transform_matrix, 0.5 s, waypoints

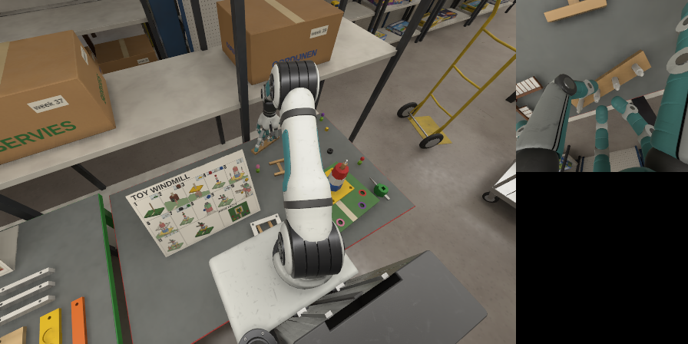R 647 -234 85, 0 0 -100, 97 25 0, 28, tips 0 -22 147, 113 -36 129, 13 18 147, -13 18 147, -112 -36 130. Base. Camera 8 156 888, 49 -26 -83, -46 -89 0
matrix: -0.254 0.967 0.001 0.647 0.967 0.254 0.004 -0.234 0.003 0.002 -1.000 0.085; gripper: 0.028; thumb: 0.000 -0.022 0.147; index: 0.113 -0.036 0.129; middle: 0.013 0.018 0.147; ring: -0.013 0.018 0.147; little: -0.112 -0.036 0.130
base: 0.000 0.000 0.000

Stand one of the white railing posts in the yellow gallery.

matrix: -0.254 0.967 0.002 0.646 0.967 0.254 0.007 -0.237 0.006 0.003 -1.000 0.085; gripper: 0.029; index: 0.113 -0.037 0.128; middle: 0.013 0.017 0.147; little: -0.114 -0.037 0.128
base: 0.011 0.014 0.000
